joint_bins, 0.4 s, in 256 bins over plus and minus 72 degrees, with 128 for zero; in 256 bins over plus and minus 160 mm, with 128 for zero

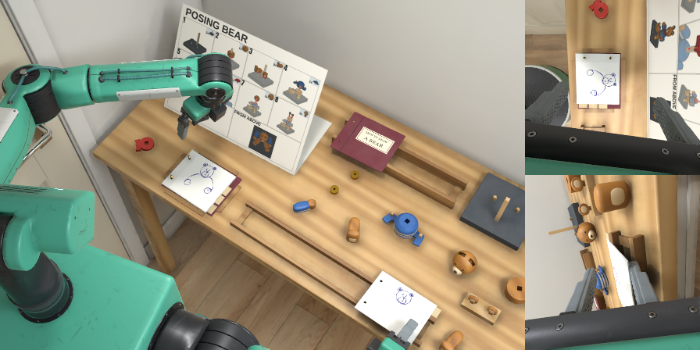R joints -19 81 -47 116 -50 -59 42, 392 -511 54, 87 -25 -42, -40 11 -91, 42. L joints 78 16 -84 82 68 -105 -50, 641 74 230, 6 29 -95, 92 -39 -6, 110. Torso joints 765. Base. Camera -145 -461 1522, 46 23 -86, 38 -92 -4

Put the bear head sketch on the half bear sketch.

128 128 128 128 128 128 128 0 128 128 128 128 128 128 128 255 128 128 128 128
